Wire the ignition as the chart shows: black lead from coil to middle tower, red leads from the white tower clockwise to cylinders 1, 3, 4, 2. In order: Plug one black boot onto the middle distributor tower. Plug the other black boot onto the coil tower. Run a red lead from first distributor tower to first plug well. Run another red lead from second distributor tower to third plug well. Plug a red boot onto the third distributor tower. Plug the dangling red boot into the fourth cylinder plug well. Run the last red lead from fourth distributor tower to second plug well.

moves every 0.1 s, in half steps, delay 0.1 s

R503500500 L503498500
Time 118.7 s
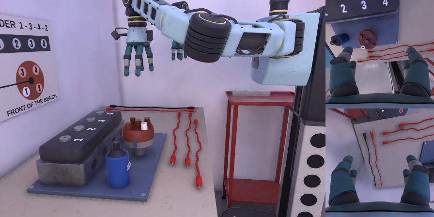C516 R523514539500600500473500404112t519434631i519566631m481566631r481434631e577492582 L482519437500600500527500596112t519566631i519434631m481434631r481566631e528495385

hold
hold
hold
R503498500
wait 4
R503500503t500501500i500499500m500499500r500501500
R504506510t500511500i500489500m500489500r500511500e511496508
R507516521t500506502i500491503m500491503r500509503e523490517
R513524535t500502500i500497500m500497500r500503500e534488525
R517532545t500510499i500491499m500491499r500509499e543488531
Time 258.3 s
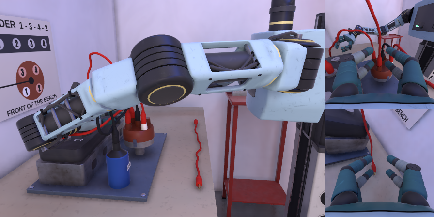C516 R447564496422541453437450560029t519477631i519522631m481523631r481477631e566546527 L466542406558501581581500442025t519521631i519479631m481479631r481521631e502510343

R503544500e497546497 L503498500e503528494
R503536500e497538497 L503500500e501524499
R503528500e497530497 Le500522500
R501520499
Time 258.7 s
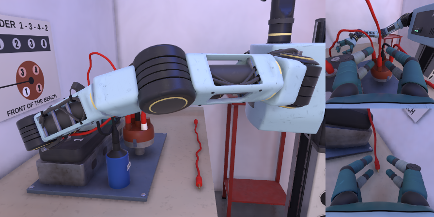C516 R447571496422541453437450560029t519477631i519522631m481523631r481477631e566553527 L466542407558501581581500442025t519521631i519479631m481479631r481521631e503513341

hold
hold
hold
R503500500
hold
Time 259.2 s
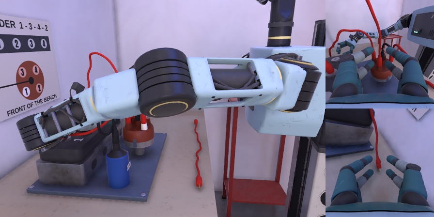C516 R446573496422541453437450560029t519477631i519522631m481523631r481477631e566556527 L466542407558501581581500442025t519521631i519479631m481479631r481521631e503514340

hold
R500502497503500497500t500502499i500498499m500497499r500503499
R494506494508498494500t500505499i500492498m500492498r500509498
R486514486518496490500t500502499i500496499m500496499r500504499
R477522480527494487500t500505499i500492498m500492498r500509498
R470526476528494486500t500499501i500503501m500503501r500497501
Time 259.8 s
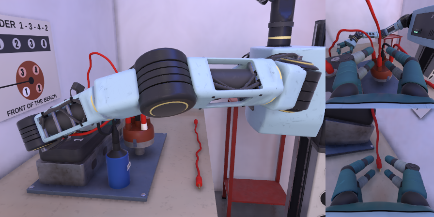C516 R446574496423545454436449557021t519481630i519518630m481518630r481482630e564555527 L466542407558501581581500442025t519521631i519479631m481479631r481521631e503514340

R467528473525496488500t500498501
R464526474
R466522475510498496500
R471516481
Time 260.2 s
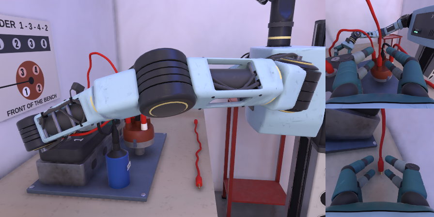C516 R441578492428555458431447548024t519480631i519520631m481520631r481480631e557552523 L466542407558501581581500442025t519521631i519479631m481479631r481521631e503514340

R480510486
R489506492
hold
hold
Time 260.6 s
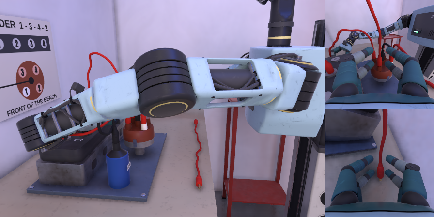C516 R436581489429557458430446547025t519479631i519520631m481521631r481480631e552551518 L466542407558501581581500442025t519521631i519479631m481479631r481521631e503514340

hold
hold
Rt500505500i500496500m500495500r500505500
hold
Rt500505500i500496500m500495500r500505500
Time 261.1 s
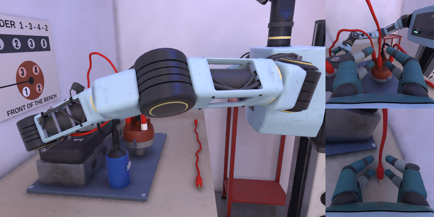C516 R436581489429557459430446547021t519482631i519519631m481519631r481482631e552551518 L466542406558501581581500442025t519521631i519479631m481479631r481521631e503514340

Rt500505500i500496500m500495500r500505500
Rt500505500i500496500m500495500r500505500
Rt500505500i500496500m500501500r500501500
Rt500505500i500496500m500501499
